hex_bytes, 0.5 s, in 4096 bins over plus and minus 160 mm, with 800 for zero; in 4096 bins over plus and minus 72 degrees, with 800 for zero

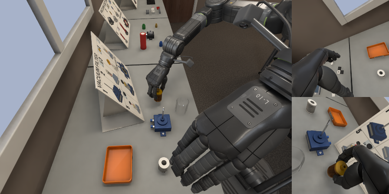R 41 535 504, 0 100 0, -71 0 -70, 30, tips 15 24 124, 24 69 125, 7 68 125, -10 43 56, -22 41 51. L 95 257 112, 0 100 0, 91 0 42, 96, tips 15 12 123, 21 -106 124, 4 -106 125, -13 -107 122, -28 -104 102. Camera 1457, -2 74 67, 100 3 0

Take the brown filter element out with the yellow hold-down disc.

7EE80B930800800800D74800800800800800800800800800800800800800800800800800800800800800000800800800800800800800800800800800800800800800
